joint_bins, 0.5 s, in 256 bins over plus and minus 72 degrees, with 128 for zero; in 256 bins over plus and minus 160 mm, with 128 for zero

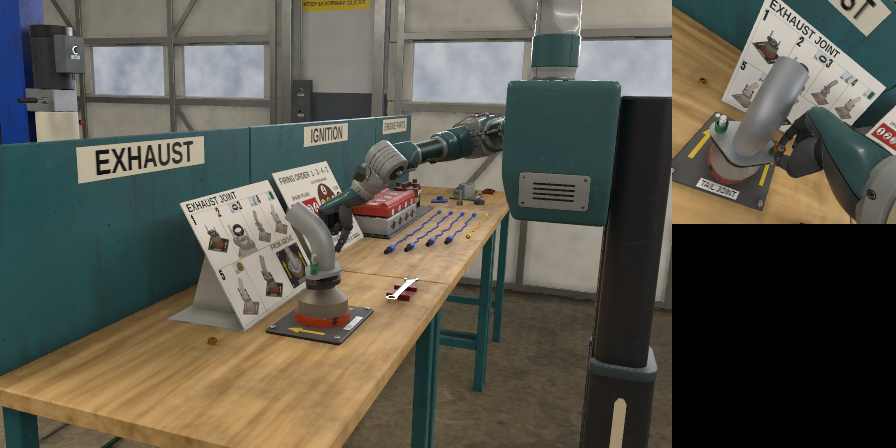R joints 74 61 -91 125 -140 66 -101, 496 -151 164, 2 10 -99, 100 -5 1, 2, tips 15 35 123, 15 62 124, 6 43 73, -10 40 65, -21 39 58. Torso joints 800. Base. Camera -5 1110 491, 36 -91 -20, -93 -37 2

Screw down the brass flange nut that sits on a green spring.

125 104 137 117 138 186 192 0 128 130 127 128 127 127 128 128 125 128 128 125 129 128 127 128 128 128 128
